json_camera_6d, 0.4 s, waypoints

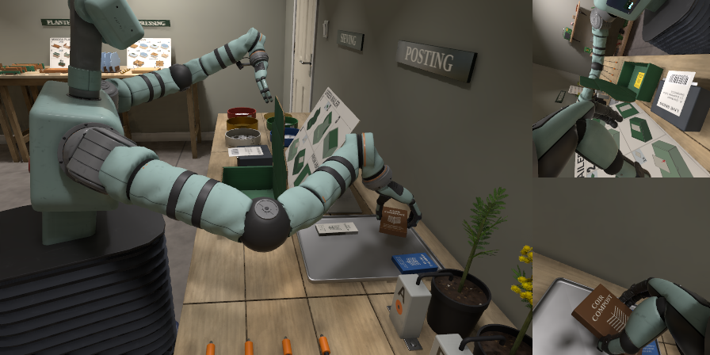R 302 97 797, 5 82 57, 93 16 -32, 52, tips 13 7 105, 17 72 105, 4 72 105. L 7 -276 1155, 38 84 39, 4 -43 90, 74, tips 13 4 105, 18 -83 105, 3 -82 105. Base. Camera 1318, 1 -90 -44
{"right": {"position": [0.302, 0.097, 0.797], "rotation": [0.351, -0.553, 0.756, 0.935, 0.163, -0.315], "gripper": 0.052, "thumb": [0.013, 0.007, 0.105], "index": [0.017, 0.072, 0.105], "middle": [0.004, 0.072, 0.105]}, "left": {"position": [0.007, -0.276, 1.155], "rotation": [-0.923, 0.331, 0.195, 0.035, -0.434, 0.900], "gripper": 0.074, "thumb": [0.013, 0.004, 0.105], "index": [0.018, -0.083, 0.105], "middle": [0.003, -0.082, 0.105]}, "base": [0.000, 0.000, 0.000]}

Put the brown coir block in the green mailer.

{"right": {"position": [0.216, 0.104, 0.745], "rotation": [-0.099, -0.555, 0.826, 0.995, -0.065, 0.075], "gripper": 0.037, "thumb": [0.015, 0.034, 0.100], "index": [0.017, 0.056, 0.104], "middle": [0.004, 0.063, 0.104]}, "left": {"position": [0.007, -0.276, 1.154], "rotation": [-0.923, 0.331, 0.196, 0.035, -0.434, 0.900], "gripper": 0.074, "thumb": [0.013, 0.004, 0.105], "index": [0.018, -0.083, 0.106], "middle": [0.003, -0.083, 0.105]}, "base": [0.000, 0.000, 0.000]}
